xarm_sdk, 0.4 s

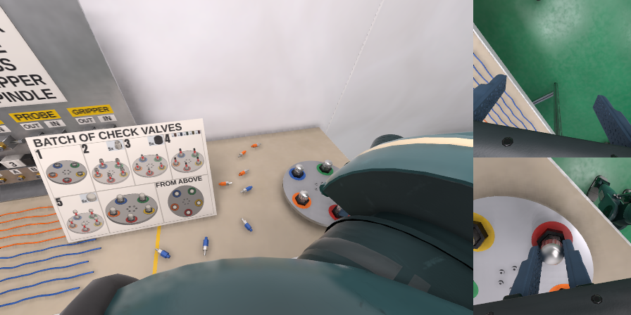R 142 -443 78, 0 0 -100, -55 84 0, 27. L 237 424 265, 0 0 -100, -42 91 0, 110. Base. Head -34 45. Camera 97 -46 533, 59 -40 -70, -56 -83 0
right.set_servo_cartesian([142.2, -442.5, 77.9, -179.9, 0.1, -146.8])
right.set_gripper_position(211)
left.set_servo_cartesian([236.8, 424.3, 264.9, -179.9, 0.0, -155.0])
left.set_gripper_position(850)
base.move(0.0, 0.0, 0.0)
head.move(-34.3, 44.7)

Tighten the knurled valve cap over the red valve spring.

right.set_servo_cartesian([142.2, -442.6, 76.9, -180.0, 0.1, -146.8])
right.set_gripper_position(326)
left.set_servo_cartesian([236.9, 424.1, 265.0, -179.9, 0.0, -155.0])
base.move(-0.1, -0.1, 0.0)
